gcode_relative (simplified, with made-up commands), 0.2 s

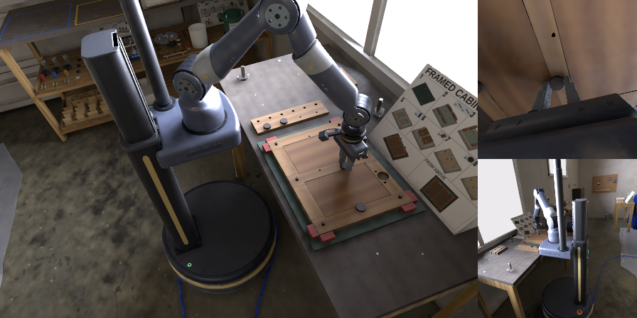R 442 -311 45, 0 0 -100, 1 100 0, 28. Base. Camera -22 -867 846, 14 66 -74, 94 -31 -10

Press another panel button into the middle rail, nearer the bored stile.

G91 G1 X-0.4 Y0.5 Z-3.8 A0.0 B0.0 C0.0 S0.3
